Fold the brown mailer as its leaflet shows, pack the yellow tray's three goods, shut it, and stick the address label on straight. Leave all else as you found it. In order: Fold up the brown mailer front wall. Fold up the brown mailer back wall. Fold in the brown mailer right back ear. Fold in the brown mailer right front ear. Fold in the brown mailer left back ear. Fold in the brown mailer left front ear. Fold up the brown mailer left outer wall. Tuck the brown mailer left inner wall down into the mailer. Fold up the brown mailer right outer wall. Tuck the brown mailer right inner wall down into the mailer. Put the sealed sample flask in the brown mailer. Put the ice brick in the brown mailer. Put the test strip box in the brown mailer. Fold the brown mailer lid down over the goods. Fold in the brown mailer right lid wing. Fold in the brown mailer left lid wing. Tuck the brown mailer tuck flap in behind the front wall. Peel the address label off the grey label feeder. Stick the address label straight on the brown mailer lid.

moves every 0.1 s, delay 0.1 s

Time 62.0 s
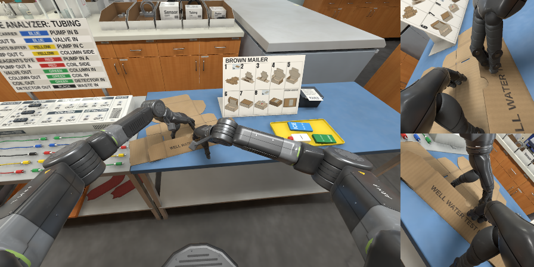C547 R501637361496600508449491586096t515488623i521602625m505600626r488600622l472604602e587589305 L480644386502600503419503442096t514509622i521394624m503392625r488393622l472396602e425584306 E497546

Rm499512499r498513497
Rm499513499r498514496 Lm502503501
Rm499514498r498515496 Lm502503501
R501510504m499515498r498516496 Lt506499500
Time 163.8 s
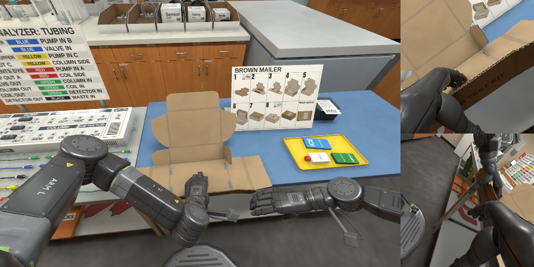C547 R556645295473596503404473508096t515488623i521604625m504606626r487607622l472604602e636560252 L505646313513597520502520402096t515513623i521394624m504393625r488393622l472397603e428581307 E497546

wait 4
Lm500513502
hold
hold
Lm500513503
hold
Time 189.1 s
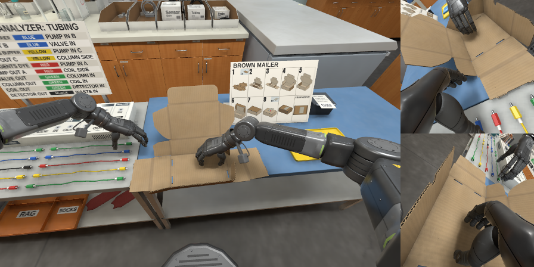C547 R511641342496600501400496505058t515511624i521583626m504583625r488583622l473586609e600577302 L429631354498600495402497480096t515512623i521394624m504394625r488393622l472397603e385553287 E497546

R500508500
R500511500
R500510500
R500512499
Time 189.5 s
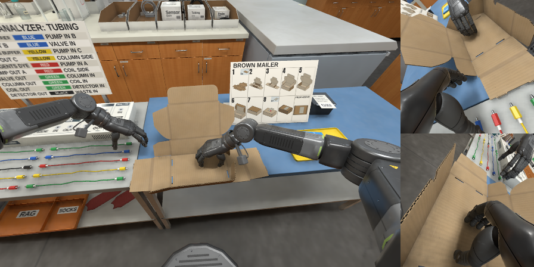C547 R511643342496600501400496505059t516509624i521583626m504583625r488583622l473586609e599578302 L429631354498600495402497480096t515512623i521394624m504394625r488393622l472397603e385553288 E497546

R501514499
Rt498503501
Rt498504501m500502500
Rt498505501
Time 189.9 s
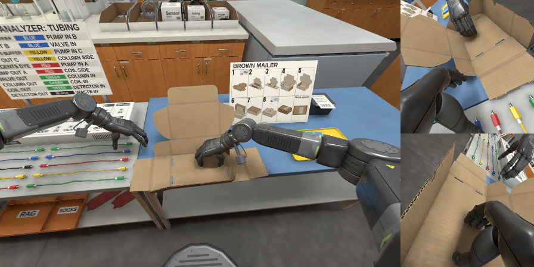C547 R510644343496600501400496505060t516507624i521582625m504582625r488583622l473586609e598579304 L429631355498600495402497480096t515512623i521394624m504394625r488393622l472397603e385553289 E497546

Rt498506500i499502500
Rt497506500
Rt498504500i499500500
Rt499508500i500498500m500498500
Rt499510500i500496500
R503513499t499509500i500497500
R503512499
R503511498t499508500
Rt499507500i499498500
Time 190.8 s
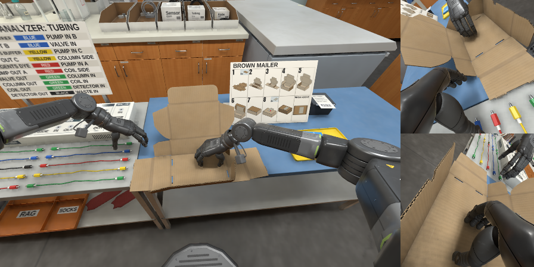C547 R510643343497600501400497505060t516508624i521582625m504582625r488583622l473586609e598579303 L429631355498600495402497480096t515512623i521394624m504394625r488393622l472397603e385553288 E497546

hold
Rt499506500i500499500
hold
Rt499505500m500500501
hold
Rt499504500
Ri499500500m500501500
hold
hold
Rt499503500
Rt499503501
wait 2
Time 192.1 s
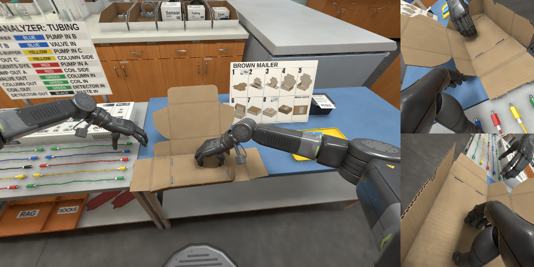C547 R510644343496600501400496505060t516507624i521582625m504582625r488583622l473586609e598579303 L429631355498600495402497480096t515512623i521394624m504394625r488393622l472397603e385553288 E497546

Rt499504500
R503511499t499506500i500499500
Rt499507500i500498500m500499500
hold
Rt499506500i500499500
Rm500500501
Rt499505500
hold
hold
Rt499504500i500500501
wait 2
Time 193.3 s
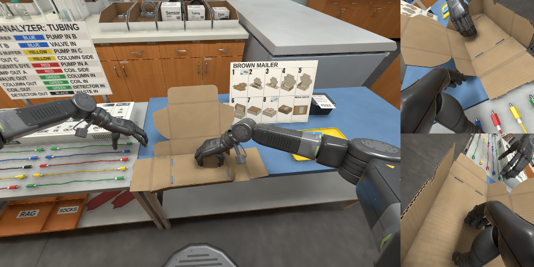C547 R510643343496600501400496505060t517507624i521581625m504581625r488583622l473586609e598579303 L429631355498600495402497480096t515512623i521394624m504394625r488393622l472397603e385553288 E497546

Ri500501500 Le498507498
Rt499503501m500501500 Le497515496
Le497520494
Le498520494
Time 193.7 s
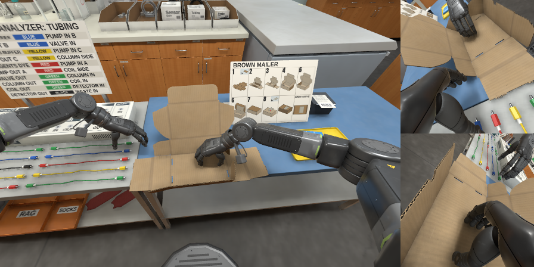C547 R510643343496600501400496505060t517507624i521582625m505582625r488583622l473586609e598579303 L429630355499600495402498480096t515512623i521394624m504394625r488393622l472397603e384558287 E497546

Le499521495
Rt498505500i499500500 Le499521495
Rt499507500i500499500m499500500 Le500521495
Le502521496
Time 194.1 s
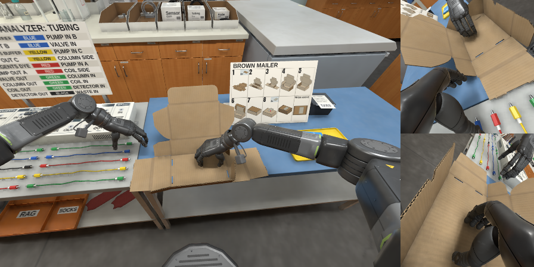C547 R510643343497600501400497505060t517507624i521581625m504582625r488583622l473586609e598578303 L429631355498600495402497480096t515512623i521394624m504394625r488393622l472397603e384564285 E497546

Le503521496
Le504522496
Rt498505500i500499500 Le505522497
Le506522497
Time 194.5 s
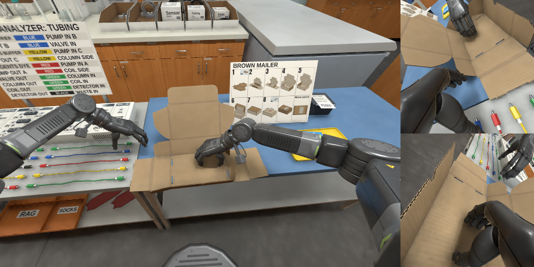C547 R510643343497600501400497505060t517508624i521582625m504582625r488583622l473586609e598579303 L429630355499600495402498480096t515512623i521394624m504394625r488393622l472397603e385574283 E497546

Le508522498
Rt498504500m500501500 L501500502e510522499
Ri499500500 L502503508499501501500e516517507
L503507515498502502500
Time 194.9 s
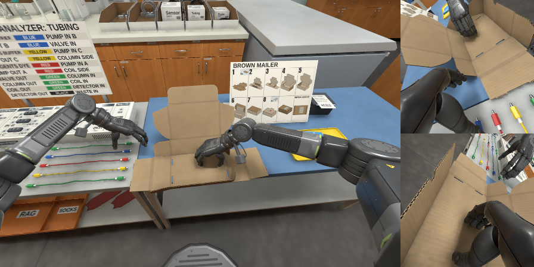C547 R510643343496600501400496505060t516507624i521581625m504582625r488583622l473586609e598579303 L429631356498600495402497481096t515512623i521394624m504394625r488393622l472397603e389583284 E497546

Ri500501500 L505509520497503502500
L506509520497504502500
L510509517498504502500
L513509515498503501500
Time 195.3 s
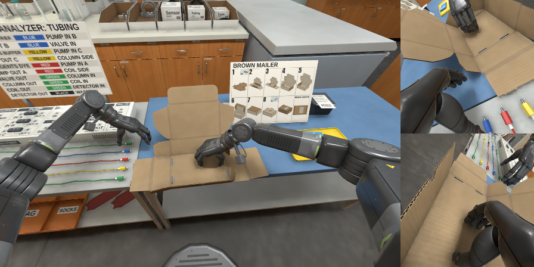C547 R510643343497600501400496505060t517508624i521582625m504582625r488583622l473586609e598579303 L431635363496599491401495486096t515512623i521394624m504394625r488393622l472397603e399582292 E497546

Ri500499500 L516507511
Rt499505500 L518506507499501500500
L515504497
L511502489502500499500
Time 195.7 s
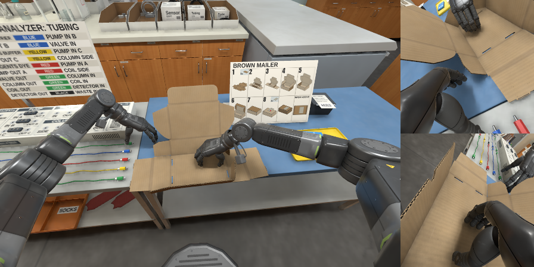C547 R510643343496600501400496505060t517508624i521582625m504582625r488583622l473586609e598579303 L437637365496599489401494487096t515512623i521394624m504394625r488393622l472397603e405583296 E497546

L504499483505499497500
Rt498504501i500500501 L500497481506499495500
L500497479506498493500
L502499478506498493500
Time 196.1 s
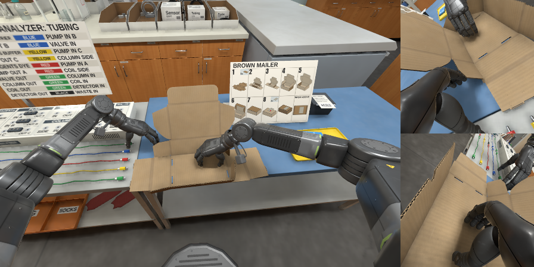C547 R510643343496600501400496505060t517507624i521582625m504582625r488583622l473586609e598579303 L438637359500600496401499486096t515512623i521394624m504394625r488393622l472397603e398586290 E497546

L506499477505498493500
Rt499507500i500499500m500499500 L509498478503497494500
Rt499508500 L513497480502497494500
Ri500498500 L516497482501496494500
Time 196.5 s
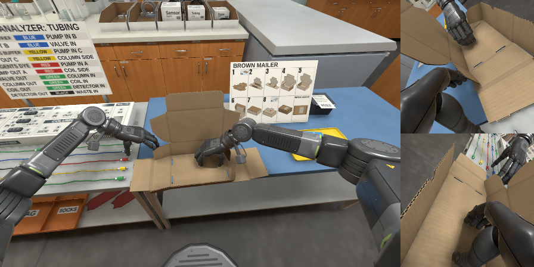C547 R510643343496600501400496505060t517508624i521581626m504582625r488583622l473586609e598579303 L442636350510600502402510482096t515512623i521395624m504394625r488393622l472397603e388591276 E497546

L519497486501495495500
Rt499507500i500499500 L519496489500493497500i501499499e493501490
R502511498500499501500t498506500 L521496492500492499500i501499499e495499493
L521496494500491500500i501500500
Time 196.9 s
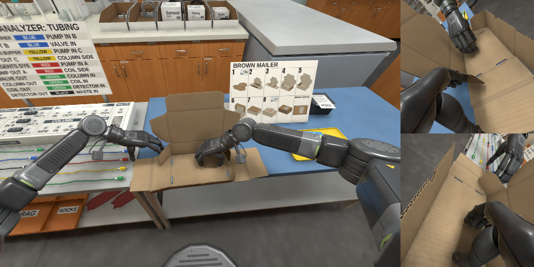C547 R510643343496600501400496505059t517508624i521582625m504582625r488583622l473586609e598579303 L448635346514599504404514475096t515512623i521397624m504394625r488393622l472397603e386592272 E497546

Rt498505500 L519498495500491500500i500502501
L515499496500491500500i500505502
Rt498505500 L512500496500490501500i500499500
Rt498504500i499500500m500501500 L510499496501490501500i500496499m500498499
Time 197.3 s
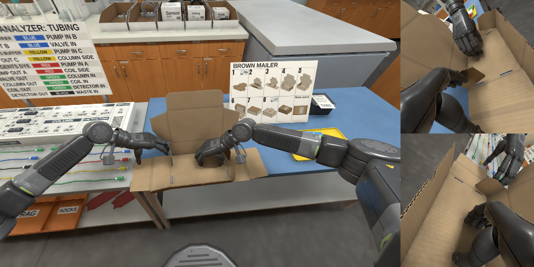C547 R510644343496600501400496505060t517507624i521581625m504582625r488583622l473586609e598579303 L455634344513599506409514461096t515512623i521400626m504395626r488393622l472397603e385592270 E497546

R503511498 L509499497501491501500i500495499m500497499l500498499
Ri500501500 L509499498501491501500i500497499
L509499499501491501500m501496499l500497498
L509499499501491501500
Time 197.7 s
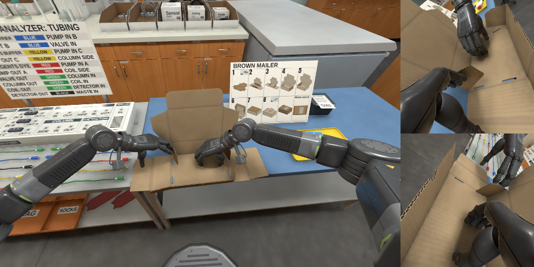C547 R510644343496600501400496505060t516507624i521581625m504583625r488583622l473586609e598579303 L458634343511599508414513451096t515513623i521395625m503395625r488393622l472397603e384593268 E497546

L509498499501491501500l500497498
Rt499505500i500499500m500499500 L509498499501491502500m501497499
L509500499501490502500m501497500l500498499
Ri500499500 L508500498501490501500
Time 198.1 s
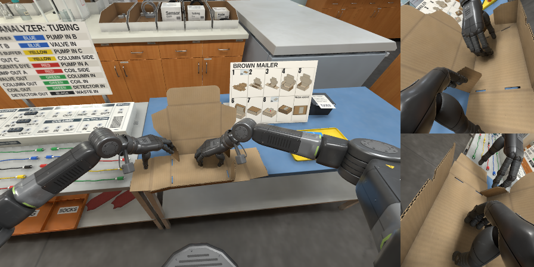C547 R510644343496600501400496505060t516508624i521582625m504583625r488583622l473586609e598579303 L461634342507599511422513439096t515513623i521398625m504393625r488393622l472396603e385595267 E497546

L509501498500491501500l500499500
L509500499501491501500m500499500
L510501500501491501500m500500499
Ri500500501 L509501501501490501500m500500499e507507502
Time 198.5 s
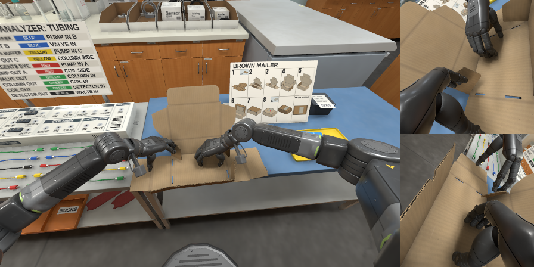C547 R510644343496600501400496505060t516507624i521582625m504582625r488583622l473586609e598579303 L464634342505599513430513429096t515512623i521398625m504393625r488393622l472396602e387598267 E497546

Rt499504501m500500501 L509501501501490501500m500499500
L508501501501491501500m500499500
Rt499503501 L505501500500494501500m500499501
hold
